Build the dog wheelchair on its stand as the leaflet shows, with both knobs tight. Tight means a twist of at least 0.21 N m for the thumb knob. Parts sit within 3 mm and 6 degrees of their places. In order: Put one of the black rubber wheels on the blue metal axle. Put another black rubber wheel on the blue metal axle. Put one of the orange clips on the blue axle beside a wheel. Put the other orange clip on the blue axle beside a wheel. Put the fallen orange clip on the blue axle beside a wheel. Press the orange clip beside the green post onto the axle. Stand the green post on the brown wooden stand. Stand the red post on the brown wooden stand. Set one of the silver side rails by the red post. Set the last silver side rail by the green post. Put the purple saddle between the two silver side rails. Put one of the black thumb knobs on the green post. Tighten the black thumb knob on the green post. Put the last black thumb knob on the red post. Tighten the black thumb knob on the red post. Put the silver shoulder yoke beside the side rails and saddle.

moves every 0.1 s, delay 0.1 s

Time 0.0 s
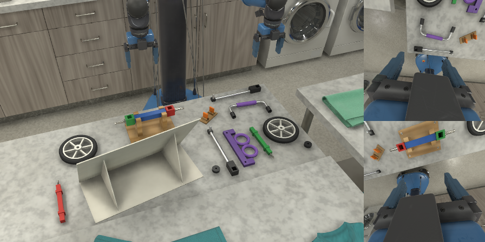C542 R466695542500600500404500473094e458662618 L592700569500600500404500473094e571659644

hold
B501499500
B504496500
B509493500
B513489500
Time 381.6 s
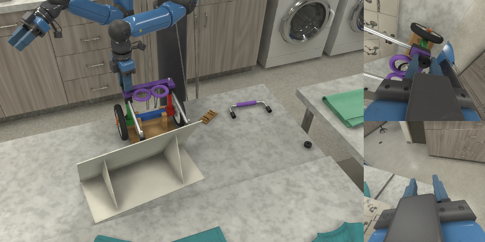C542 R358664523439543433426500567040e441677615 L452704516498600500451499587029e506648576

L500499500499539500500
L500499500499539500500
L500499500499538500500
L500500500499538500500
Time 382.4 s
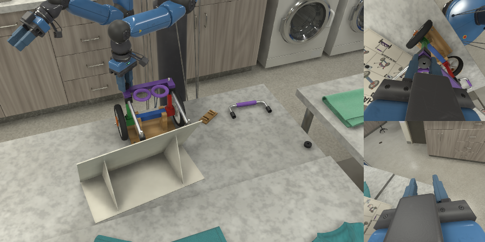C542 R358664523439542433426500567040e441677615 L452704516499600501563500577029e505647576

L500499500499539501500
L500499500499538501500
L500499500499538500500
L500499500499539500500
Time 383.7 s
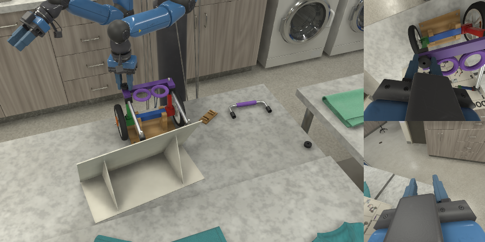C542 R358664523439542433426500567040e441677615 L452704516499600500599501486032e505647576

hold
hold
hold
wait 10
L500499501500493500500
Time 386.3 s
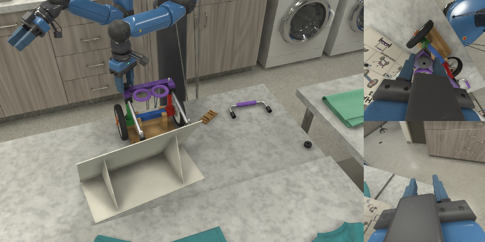C542 R358664523439543433426500567040e441677615 L452704516498600500550501587045e505647576

L500500501501470500500
L500499500500470500500
L500500500500470500500
L500500500501470500500
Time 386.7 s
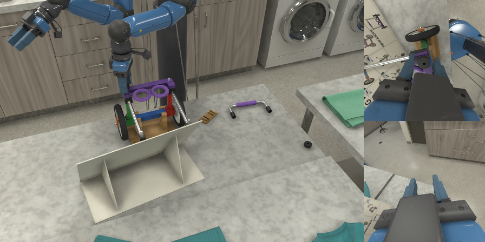C542 R358664523439543433426500567040e441677615 L452704516498600500506500600045e506648576

L501500500501470500500
L500499500500470500500
L500500500500470500500
L500500501501471500500
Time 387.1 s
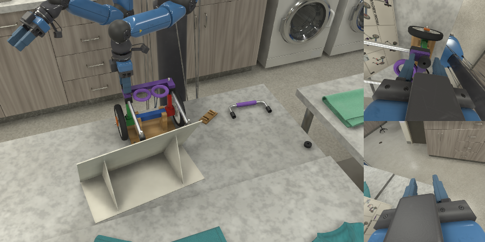C542 R358664523439543433426500567040e441677615 L452704516498600500460499592045e506648576

L500500501501471500500
L500499500500470500500
L500499500500470500500
L500500500501470500500
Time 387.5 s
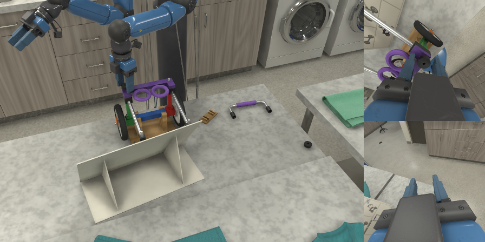C542 R358664523439543433426500567040e441677615 L452704516498600500423499564045e506648576

L500500500501470500500
L500500500500470500500
L500500500500477500500
L501500500500490500500
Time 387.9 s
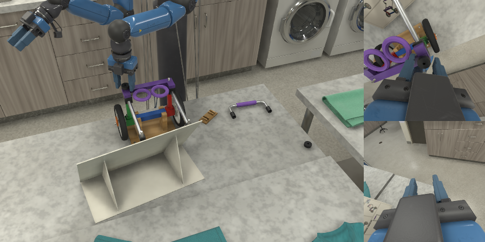C542 R358664523439543433426500567040e441677615 L452704516498600500403498523045e505648576

L501499500
hold
hold
hold
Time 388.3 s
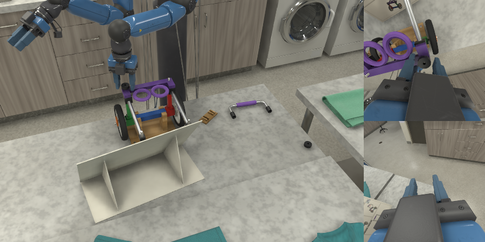C542 R358664523439543433426500567040e441677615 L452704516498600499401498514045e506648576

hold
hold
L500500500500500500496
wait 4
L500499500500500500496
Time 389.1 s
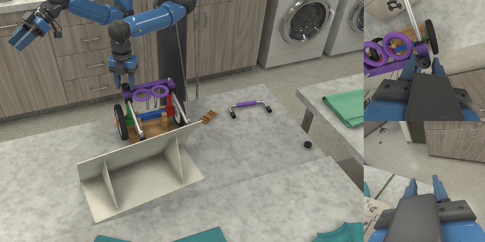C542 R358664523439543433426500567040e441677615 L452704516498600500401498514041e506648576

hold
L500500500500500500496
hold
L500500501500500500496
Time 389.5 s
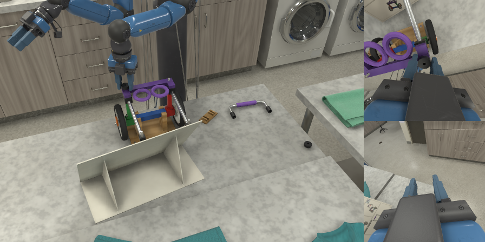C542 R358664523439543433426500567040e441677615 L452704516498600500401498514033e505648576

hold
L500499500500500500496
hold
hold
hold
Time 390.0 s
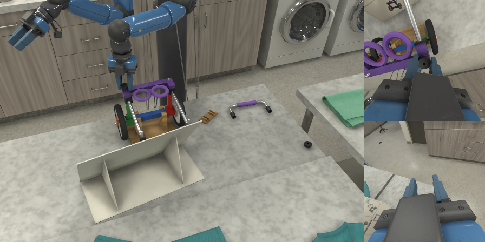C542 R358664523439543433426500567040e441677615 L452704516498600500401499514029e505647576

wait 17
L500499501500509501500
L500499501500525501500
L500500501499535500500
L500500500499538500500
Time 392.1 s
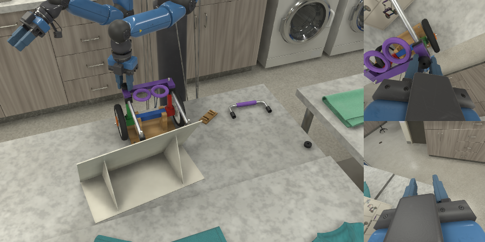C542 R358664523439543433426500567040e441677615 L452704516498600500408498538029e506648576

L500500500499538500500
L500500500499538500500
L500500500499539500500
L500500500499539500500
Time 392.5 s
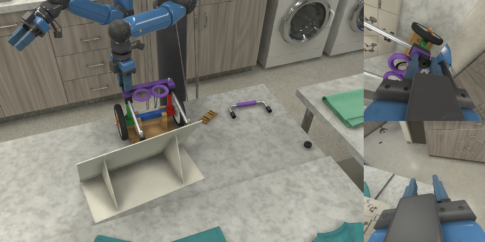C542 R358664523439542433426500567040e441677615 L452704516498600500445499583029e506648576

L500500500499539500500
L501500500499539500500
L501499500499538500500
L501500500499538500500
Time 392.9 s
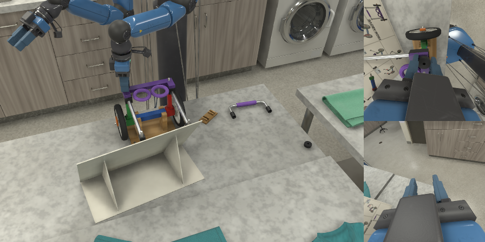C542 R358664523439543433426500567040e441677615 L452704516498600501501499600029e506647576

L500500500499539500500
L500499501499539500500
L501499500498539500500
L501500500498539500500
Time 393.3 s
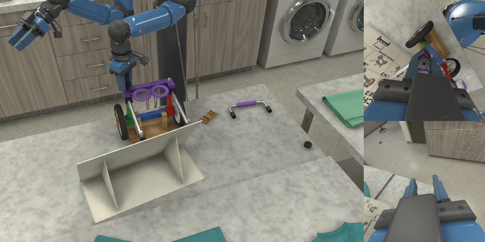C542 R358664523439543433426500567040e441677615 L452704516498600501557500582029e505647576

L500500500499539500500
L500500500499539500500
L501500500499538500500
L501500500499538500500
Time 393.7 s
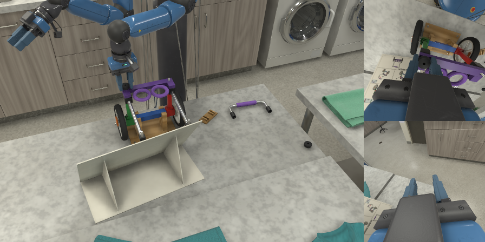C542 R358664523439542433426500567040e441677615 L452704516499600501594501535029e505647576

L500500500499539500500
L500500500500530500500
L500499500500514500500
hold
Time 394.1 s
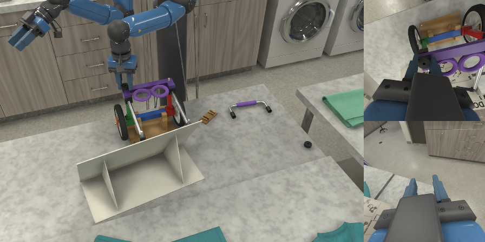C542 R358664523439543433426500567040e441677615 L452704516499600500599501487029e505647576

hold
L500500500500500500516
hold
hold
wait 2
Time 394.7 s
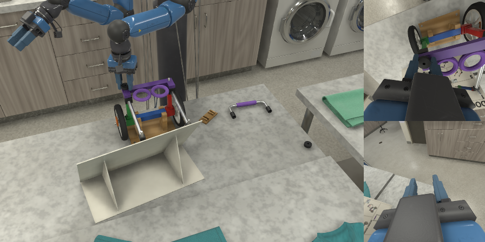C542 R358664523439542433426500567040e441677615 L452704516499600500599501486029e505647576

hold
hold
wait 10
L500499500500493500500
L500499500500481500500
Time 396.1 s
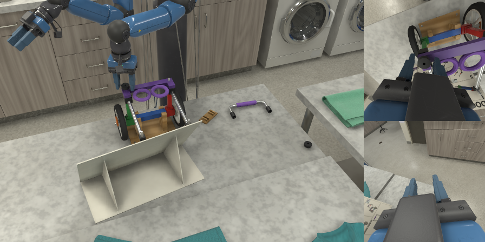C542 R358664523439543433426500567040e441677615 L452704516499600500599501486045e505647576

L500500500500473500500
L500500501501470500500
L500500501501470500500
L501499500500470500500
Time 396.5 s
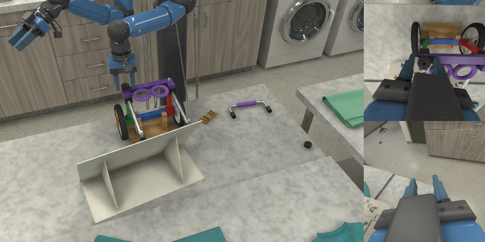C542 R358664523439543433426500567040e441677615 L452704516499600501597501523045e505647576

L501500500500470500500
L500500500501470500500
L500500500501470500500
L500499500500470500500
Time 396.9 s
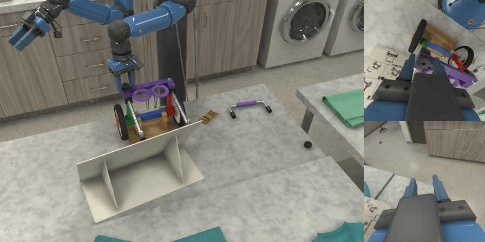C542 R358664523439543433426500567040e441677615 L452704516499600501577500564045e505647576

L500500500500470500500
L500500500500470500500
L500499500501470500500
L500499500501470500500
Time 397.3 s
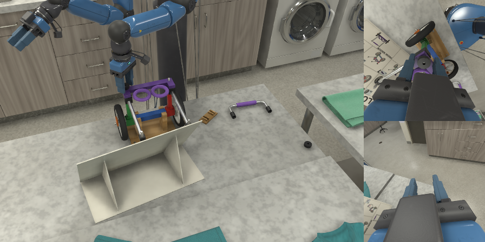C542 R358664523439543433426500567040e441677615 L452704516498600501539500592045e505647576

L500500500500470500500
L500500500500470500500
L500500500501471500500
L500500500501471500500
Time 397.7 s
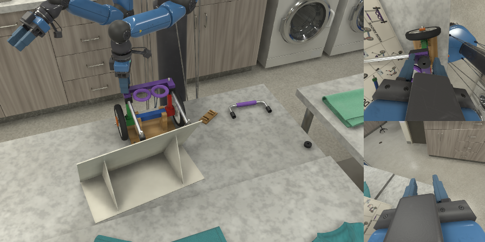C542 R358664523439543433426500567040e441677615 L452704516498600501494499600045e506647576

L500499500500470500500
L500499500500470500500
L500500501501470500500
L500500501501470500500
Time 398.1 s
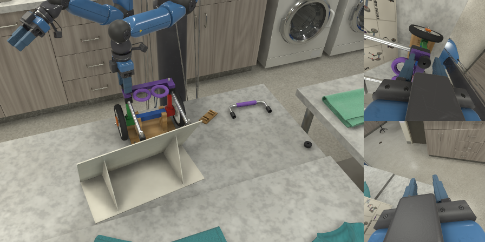C542 R358664523439543433426500567040e441677615 L452704516498600500450499587045e506647576

L500500500500470500500
L500500500500470500500
L500500500500470500500
L500500500501470500500
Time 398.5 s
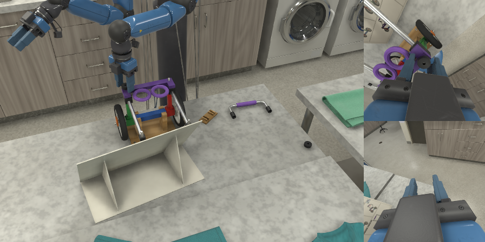C542 R358664523439543433426500567040e441677615 L452704516498600500416498555045e506648576

L500500500501470500500
L500499500500477500500
hold
L501500501500498500500
